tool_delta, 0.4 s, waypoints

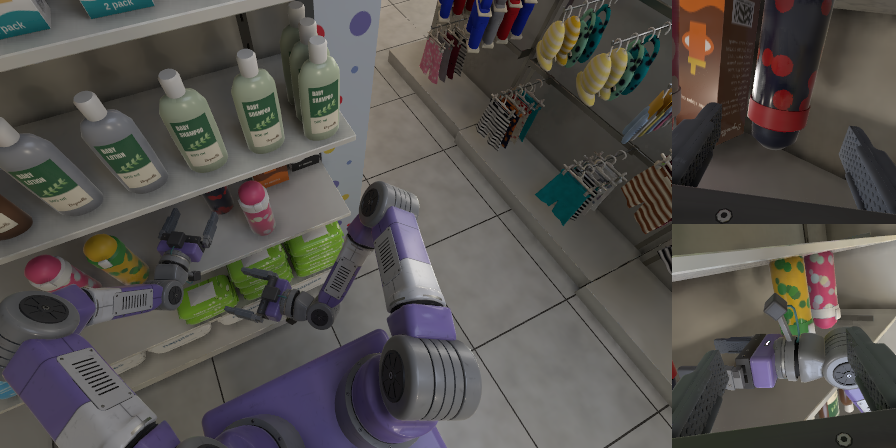R -244 839 294, -96 9 26, -26 0 -97, 94. L -372 781 477, 11 8 99, -99 0 11, 94. Camera 915, 0 86 50, 100 0 0

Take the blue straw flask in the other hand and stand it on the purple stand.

R500500500 L501500634500500500500
